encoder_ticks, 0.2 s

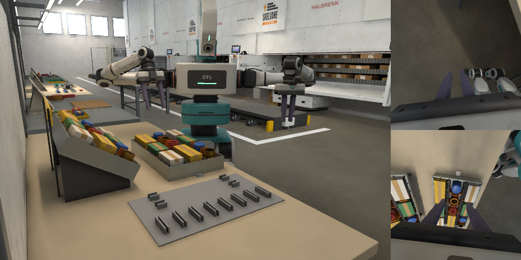R joints 83 81 -47 142 -73 93 34, 322 -251 1043, 32 20 -93, -50 87 1, 67. L joints 98 83 -80 123 101 -105 -132, 337 372 987, 0 0 -100, 12 -99 0, 24. Torso joints 330. Base. Camera 1594 -90 1259, -97 2 -25, 2 100 1
2994,2974,1513,3666,1215,3111,2430,67,3163,2993,1140,3442,3195,857,544,24,330,0,0,2048

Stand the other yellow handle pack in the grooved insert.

done
